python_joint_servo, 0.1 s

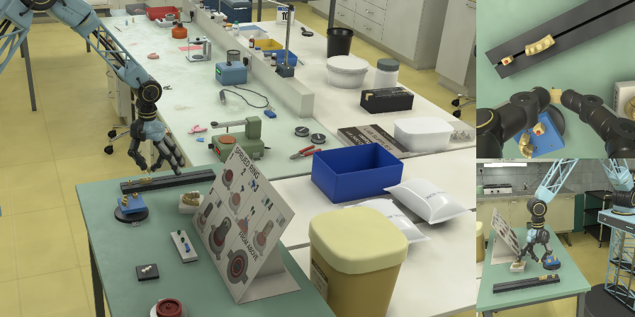R joints -11 38 -13 106 14 37 34, 704 13 969, 0 1 -100, 71 -70 -1, 10, tips 0 -18 176, 30 106 170, 0 15 178, -30 106 170. Torso joints 581. Camera -192 -1585 1974, 55 69 -47, 79 -61 3
arm.servo_j([-0.189, 0.663, -0.224, 1.855, 0.242, 0.654, 0.598])
arm.gripper.move(0.010)
arm.move_thumb(0.000, -0.018, 0.176)
arm.move_index(0.030, 0.106, 0.170)
arm.move_middle(0.000, 0.015, 0.178)
arm.move_ring(-0.030, 0.106, 0.170)
torso.move(0.581)

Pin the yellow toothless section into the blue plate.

arm.servo_j([-0.134, 0.643, -0.161, 1.881, 0.167, 0.645, 0.382])
arm.gripper.move(0.000)
arm.move_thumb(0.000, -0.014, 0.174)
arm.move_index(0.030, 0.105, 0.171)
arm.move_middle(0.000, 0.009, 0.176)
